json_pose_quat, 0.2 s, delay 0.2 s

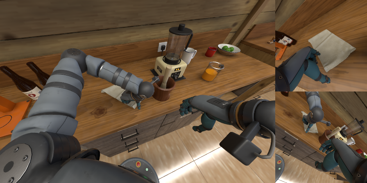R 319 -73 186, 0 0 -100, 71 71 0, 44, tips 15 18 124, 21 76 125, 4 76 125, -12 77 122, -27 79 109. L 383 191 36, -1 -3 -100, -28 -96 3, 64, tips 15 7 124, 15 -100 125, 6 -44 74, -10 -40 66, -21 -39 59. Camera 125 33 488, 59 28 -76, 43 -90 0
{"right": {"position": [0.319, -0.073, 0.186], "rotation": [0.000, 0.382, 0.924, 0.000], "gripper": 0.044, "thumb": [0.015, 0.018, 0.124], "index": [0.021, 0.076, 0.125], "middle": [0.004, 0.076, 0.125], "ring": [-0.012, 0.077, 0.122], "little": [-0.027, 0.079, 0.109]}, "left": {"position": [0.383, 0.191, 0.036], "rotation": [0.017, 0.990, -0.141, -0.001], "gripper": 0.064, "thumb": [0.015, 0.007, 0.124], "index": [0.015, -0.100, 0.125], "middle": [0.006, -0.044, 0.074], "ring": [-0.010, -0.040, 0.066], "little": [-0.021, -0.039, 0.059]}}

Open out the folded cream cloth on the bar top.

{"right": {"position": [0.319, -0.072, 0.186], "thumb": [0.015, 0.017, 0.124], "middle": [0.004, 0.077, 0.125]}, "left": {"position": [0.382, 0.230, 0.050], "rotation": [0.028, 0.986, -0.160, 0.046], "gripper": 0.034, "thumb": [0.015, -0.016, 0.124], "index": [0.015, -0.082, 0.125], "middle": [0.006, -0.044, 0.075]}}
